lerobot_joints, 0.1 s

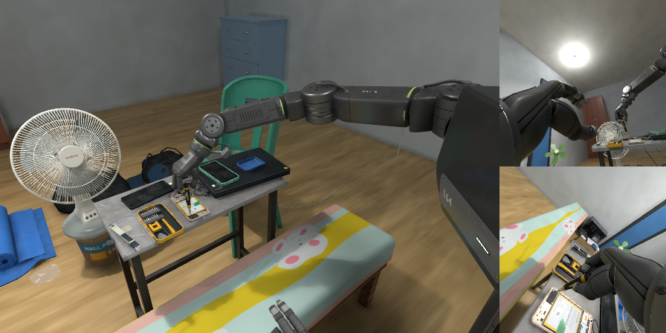R joints 81 38 -97 49 119 -43 -47, 684 -277 104, 6 0 -100, 73 68 4, 6, tips 13 30 104, 20 48 105, 5 49 105, -8 36 46, -19 35 42. L joints -8 42 -38 109 27 38 25, 399 82 110, 53 -82 -19, -42 -7 -90, 41, tips 12 -13 105, 20 -66 106, 5 -66 105, -8 -34 55, -18 -33 50. Torso joints 551. Camera 416 414 602, 11 -86 -50, -99 -13 0
{"right_j1.pos": 81.1, "right_j2.pos": 38.1, "right_j3.pos": -97.0, "right_j4.pos": 48.9, "right_j5.pos": 119.5, "right_j6.pos": -43.3, "right_j7.pos": -46.7, "right_grip.pos": 8, "right_thumb_x.pos": 13.3, "right_thumb_y.pos": 29.8, "right_thumb_z.pos": 104.0, "right_index_x.pos": 19.8, "right_index_y.pos": 48.2, "right_index_z.pos": 105.1, "right_middle_x.pos": 5.3, "right_middle_y.pos": 48.9, "right_middle_z.pos": 104.6, "right_ring_x.pos": -8.1, "right_ring_y.pos": 36.0, "right_ring_z.pos": 46.4, "right_little_x.pos": -18.5, "right_little_y.pos": 34.8, "right_little_z.pos": 42.3, "left_j1.pos": -8.3, "left_j2.pos": 42.0, "left_j3.pos": -37.9, "left_j4.pos": 108.9, "left_j5.pos": 26.6, "left_j6.pos": 38.1, "left_j7.pos": 24.9, "left_grip.pos": 51, "left_thumb_x.pos": 12.4, "left_thumb_y.pos": -12.6, "left_thumb_z.pos": 104.7, "left_index_x.pos": 19.8, "left_index_y.pos": -65.8, "left_index_z.pos": 105.5, "left_middle_x.pos": 5.1, "left_middle_y.pos": -66.2, "left_middle_z.pos": 105.2, "left_ring_x.pos": -8.4, "left_ring_y.pos": -33.9, "left_ring_z.pos": 55.2, "left_little_x.pos": -18.0, "left_little_y.pos": -33.1, "left_little_z.pos": 49.7, "t1.pos": 551.1}

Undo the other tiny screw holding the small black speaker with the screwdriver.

{"right_j1.pos": 91.8, "right_j2.pos": 40.7, "right_j3.pos": -117.6, "right_j4.pos": 65.4, "right_j5.pos": 96.9, "right_j6.pos": -26.7, "right_j7.pos": 5.7, "right_grip.pos": 0, "right_thumb_x.pos": 13.7, "right_thumb_y.pos": 46.8, "right_thumb_z.pos": 97.5, "right_index_x.pos": 18.2, "right_index_y.pos": 39.7, "right_index_z.pos": 101.6, "right_middle_x.pos": 4.4, "right_middle_y.pos": 41.1, "right_middle_z.pos": 100.7, "right_ring_x.pos": -8.2, "right_ring_y.pos": 35.3, "right_ring_z.pos": 47.1, "right_little_x.pos": -18.3, "right_little_y.pos": 34.8, "right_little_z.pos": 42.2, "left_j1.pos": -8.2, "left_j2.pos": 42.0, "left_j3.pos": -38.0, "left_j4.pos": 108.7, "left_j5.pos": 26.5, "left_j6.pos": 38.3, "left_j7.pos": 25.0, "left_grip.pos": 51, "left_thumb_x.pos": 12.4, "left_thumb_y.pos": -12.7, "left_thumb_z.pos": 104.7, "left_index_x.pos": 19.8, "left_index_y.pos": -65.8, "left_index_z.pos": 105.5, "left_middle_x.pos": 5.1, "left_middle_y.pos": -66.2, "left_middle_z.pos": 105.1, "left_ring_x.pos": -8.4, "left_ring_y.pos": -33.7, "left_ring_z.pos": 55.2, "left_little_x.pos": -17.5, "left_little_y.pos": -33.1, "left_little_z.pos": 48.9, "t1.pos": 552.0}
